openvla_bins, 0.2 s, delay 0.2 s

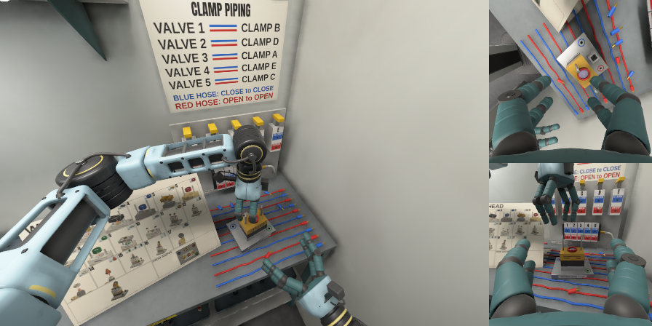R 112 235 448, -51 -59 63, 86 -32 40, 112, tips 19 -66 131, 19 66 131, -19 66 131, -19 -66 131. L 13 131 504, 2 77 64, 19 -63 75, 56, tips 19 36 131, 19 -36 131, -19 -36 131, -19 36 131. Base. Camera 1474, 0 -78 -62

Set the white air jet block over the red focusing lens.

128 128 128 128 128 128 255 128 128 128 128 128 128 128 128 128 128 128 128 115 126 114 127 113 116 153 128 129 128 128 127 128 128 127 128 128 129 128 128 128 128
